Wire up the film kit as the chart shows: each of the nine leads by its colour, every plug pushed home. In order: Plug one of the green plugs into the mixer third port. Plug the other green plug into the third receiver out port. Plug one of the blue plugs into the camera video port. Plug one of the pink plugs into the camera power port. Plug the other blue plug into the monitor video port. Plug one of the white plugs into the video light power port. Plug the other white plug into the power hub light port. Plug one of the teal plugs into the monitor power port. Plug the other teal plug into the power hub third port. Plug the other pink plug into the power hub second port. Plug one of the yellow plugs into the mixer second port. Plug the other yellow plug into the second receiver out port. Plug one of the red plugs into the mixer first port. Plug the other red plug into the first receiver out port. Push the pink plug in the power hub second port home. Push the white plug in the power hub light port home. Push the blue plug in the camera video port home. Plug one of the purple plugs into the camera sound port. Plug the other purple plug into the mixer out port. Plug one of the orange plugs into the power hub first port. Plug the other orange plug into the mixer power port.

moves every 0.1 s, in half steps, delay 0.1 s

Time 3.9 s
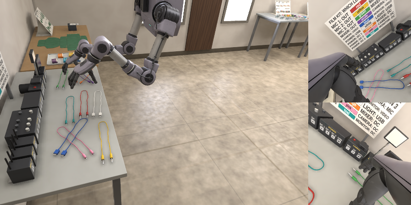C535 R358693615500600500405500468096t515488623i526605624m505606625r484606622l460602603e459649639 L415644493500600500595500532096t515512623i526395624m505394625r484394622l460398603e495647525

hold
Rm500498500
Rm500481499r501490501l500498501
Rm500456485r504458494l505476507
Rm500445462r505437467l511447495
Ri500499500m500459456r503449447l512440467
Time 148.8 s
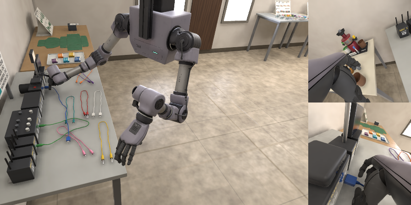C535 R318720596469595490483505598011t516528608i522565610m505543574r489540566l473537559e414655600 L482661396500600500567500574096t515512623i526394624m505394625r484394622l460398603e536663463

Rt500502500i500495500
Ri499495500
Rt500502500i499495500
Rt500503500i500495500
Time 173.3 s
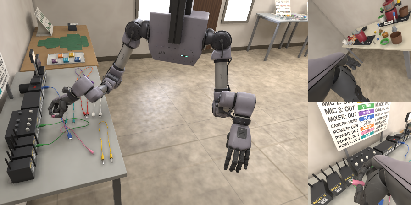C535 R384675458473576441419515557001t515534608i522554609m505545563r488543556l472540551e444666542 L579661392500600500527500596096t515512623i526394624m505394625r484394622l460398603e596663476

B506487463
B508483449
B509479440
B510477433
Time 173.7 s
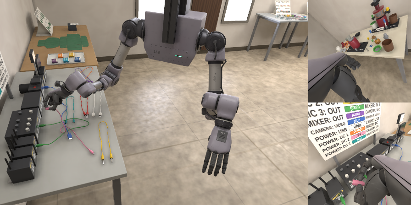C535 R366675479465576445428515568001t515534608i522554609m505545563r488543556l472540551e438665554 L550661386500600500540500592096t515512623i526394624m505394625r484394622l460398603e579663467

B511476430
B511476430
B510477433
B508480442
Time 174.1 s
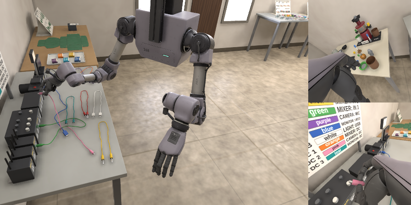C535 R346674514454576454443515581001t516534608i522554609m505545563r488543556l472540551e432665573 L506661385500600500558500581096t515512623i526394624m505394625r484394622l460398603e552663458

B507484452
B506489466
B503494481
hold
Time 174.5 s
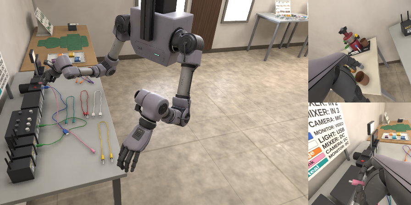C535 R338674535449576459453515587001t516534608i522554609m505545563r488543556l472540551e431665584 L483661389500600500567500574096t515512623i526394624m505394625r484394622l460398603e537663456

hold
hold
hold
hold
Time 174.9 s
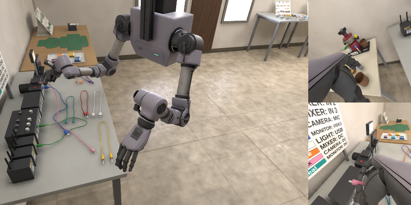C535 R339674535449576459453515587001t516534608i522554609m505545563r488543556l472540551e431666583 L484661389500600500567500574096t515512623i526394624m505394625r484394622l460398603e538663456

hold
hold
R500502507501500497500
R501504518501502495500
R500508532501502490500
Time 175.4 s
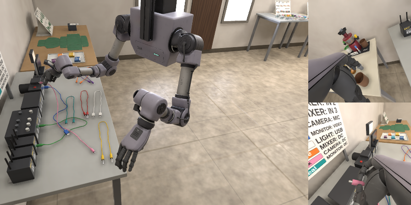C535 R339675536450577460453515587001t516534608i522554609m505545563r488543556l472540551e430665585 L484661389500600500567500574096t515512623i526394624m505394625r484394622l460398603e537663456

R498514543502504487500
R494518550505504485500t503509496i499492496
R493522551504506484500t503508496
R492524546504506484500t503510495i499491494
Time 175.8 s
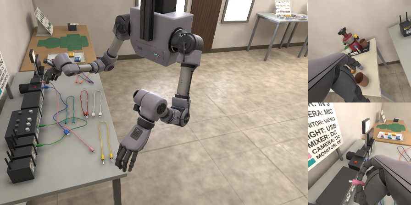C535 R339678545457582463458518589001t516534608i522554610m505545563r488543556l472540551e425659597 L484661389500600500567500574096t515512623i526394624m505394625r484394622l460398603e537663456

R494524545506508483500t502509496i499491495
R494526545507508484500t502508496i499492495
R491530547505508485500t502509496
R491530547506510487500t502508497
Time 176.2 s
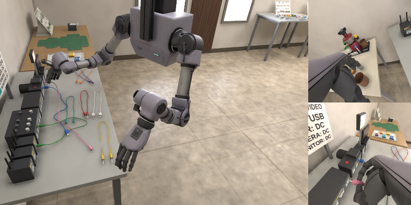C535 R337684554464588468464519592001t516534608i522554609m505545563r488543556l472540551e421655603 L484661389500600500567500574096t515512623i526394624m505394625r484394622l460398603e537663456

R490530546506512487500t502509496
R489534544506512487500t502508497
R489536544507512489500t502509496
R489536541508512490500t502508496
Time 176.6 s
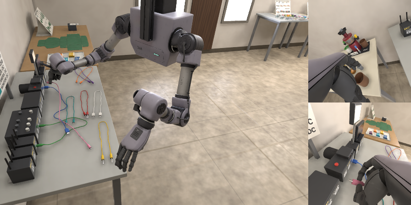C535 R335692566471593475475518595001t516534608i522554609m505545563r488543556l472540551e418651606 L484661389500600500567500574096t515512623i526394624m505394625r484394622l460398603e537663456

R488538539509512492500
R486538539509512492500
R485540537508510493500t502509496
R483542533504508495500t502511495i499490494
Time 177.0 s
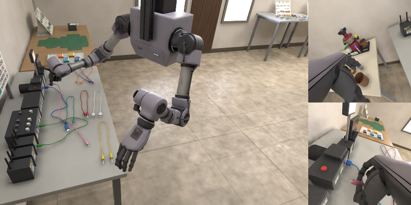C535 R332700575475596484485513598001t516534608i522554609m505545563r488543556l472540551e417652602 L484661389500600500567500574096t515512623i526394624m505394625r484394622l460398603e537663456

R484544532502508499500t502513494i499488493
R483544531499508503500t503515493i499487491
R483544531498506504500t503516492i499485490
R485542525t504518490i499484488
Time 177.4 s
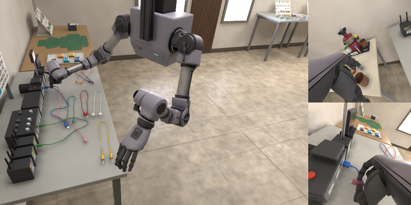C535 R329710582475596485490512599000t516534608i522554609m505545563r488543556l472540551e417653600 L484661389500600500567500574096t515512623i526394624m505394625r484394622l460398603e537663456

R486538520499502503500
R488528512
R492520510
R495510508t504515492i499485490r500501499
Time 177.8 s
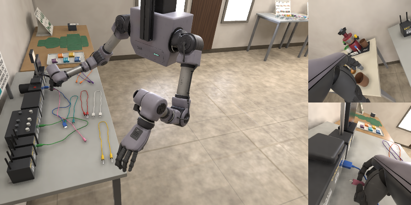C535 R326718585474595485492513599000t515535607i521554609m505545563r488543556l472540551e416654597 L484661389500600500567500574096t515512623i526394624m505394625r484394622l460398603e537663456

R499504503t503510495i499489493m500500499l500501499
Rt503507497i500493496
hold
hold
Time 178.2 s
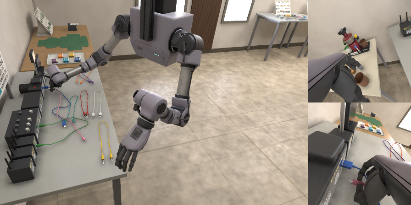C535 R325719586474595485491513599000t516534607i522554610m505545562r488544555l472541550e416654596 L484661389500600500567500574096t515512623i526394624m505394625r484394622l460398603e537663456

Rm500500501
hold
R494498497501500497500
R488498495501500495500
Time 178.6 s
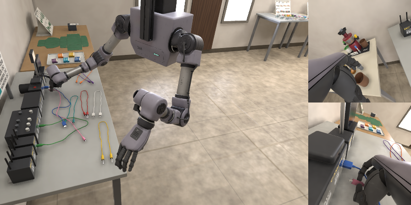C535 R325718586474595485491513599001t516534608i522554610m505545562r488544555l472541550e416654596 L484661389500600500567500574096t515512623i526394624m505394625r484394622l460398603e537663456

R484498496501498495500
R485498497503498494500
R486498499503498494500
R485498497503498494500
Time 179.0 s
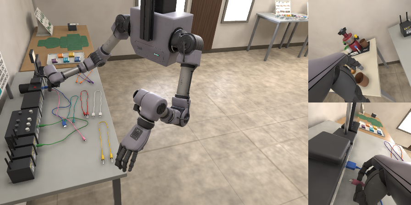C535 R322718585479597487491512599001t517534608i522554610m505545563r488544555l472541550e412653590 L484661389500600500567500574096t515512623i526394624m505394625r484394622l460398603e537664456

R485498497503498494500
R486498496501498495500
R492500498
hold
